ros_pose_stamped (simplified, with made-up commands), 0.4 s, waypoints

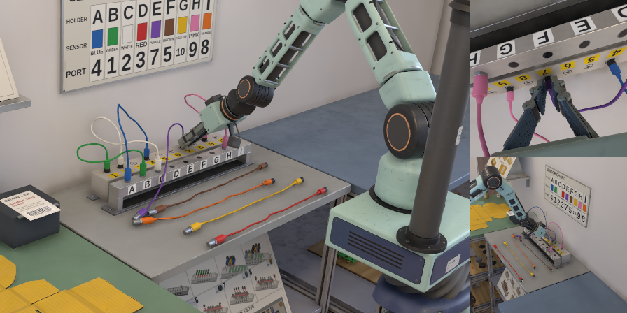R 691 -54 86, 73 1 -69, 0 100 1, 12. Base. Camera -614 1305 855, 59 -70 -39, -74 -67 9
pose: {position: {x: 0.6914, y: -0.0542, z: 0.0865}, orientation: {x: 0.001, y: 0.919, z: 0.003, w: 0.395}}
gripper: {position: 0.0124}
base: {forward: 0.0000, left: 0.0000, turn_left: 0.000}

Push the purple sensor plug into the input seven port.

pose: {position: {x: 0.6905, y: -0.0545, z: 0.0898}, orientation: {x: 0.002, y: 0.924, z: 0.005, w: 0.382}}
gripper: {position: 0.0000}
